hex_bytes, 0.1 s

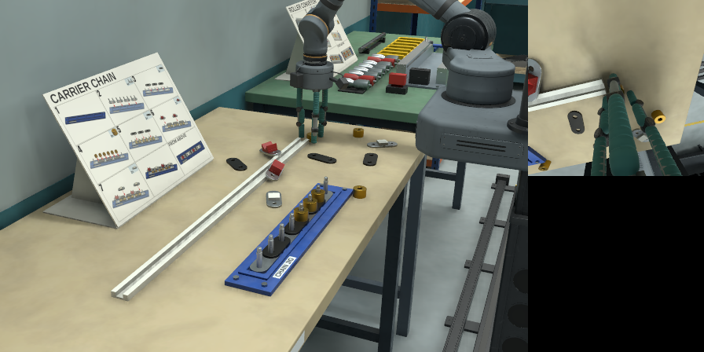R 133 602 1737, -1 100 1, -10 -1 99, 46. Base. Camera 1471, 0 39 92, 100 0 0

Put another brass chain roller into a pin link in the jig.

8008008007FF80080EF44800800800
